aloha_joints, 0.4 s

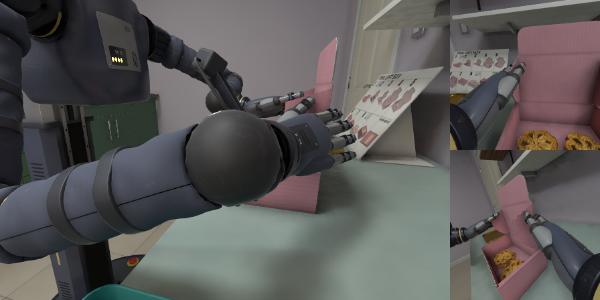R joints 15 24 -1 98 96 -70 -9, 507 -131 914, -19 86 -48, 85 39 36, 31, tips 58 103 74, 26 144 96, 4 153 102, -18 145 98, -40 124 85. L joints 61 42 -97 126 156 78 -48, 528 58 913, 63 -47 -61, -77 -36 -52, 29, tips 56 -104 74, 27 -143 97, 5 -153 102, -18 -144 98, -40 -121 88. Torso joints 647. Base. Camera 496 -507 1011, -22 94 -27, 97 24 1
[1.068, 0.727, -1.690, 2.202, 2.719, 1.357, -0.830, 0.31, 0.056, -0.104, 0.074, 0.027, -0.143, 0.097, 0.005, -0.153, 0.102, -0.018, -0.144, 0.098, -0.040, -0.121, 0.088, 0.265, 0.418, -0.024, 1.703, 1.673, -1.226, -0.149, 0.32, 0.058, 0.103, 0.074, 0.026, 0.144, 0.096, 0.004, 0.153, 0.102, -0.018, 0.145, 0.098, -0.040, 0.124, 0.085, 0.647, 0.000, 0.000, 0.000]

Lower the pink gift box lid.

[1.065, 0.681, -1.691, 2.175, 2.708, 1.416, -0.864, 0.31, 0.055, -0.104, 0.074, 0.027, -0.144, 0.095, 0.005, -0.153, 0.102, -0.017, -0.145, 0.098, -0.040, -0.123, 0.085, 0.237, 0.418, -0.017, 1.736, 1.664, -1.208, -0.124, 0.31, 0.057, 0.103, 0.074, 0.026, 0.143, 0.098, 0.004, 0.154, 0.102, -0.018, 0.145, 0.098, -0.040, 0.125, 0.084, 0.647, 0.000, 0.000, 0.000]
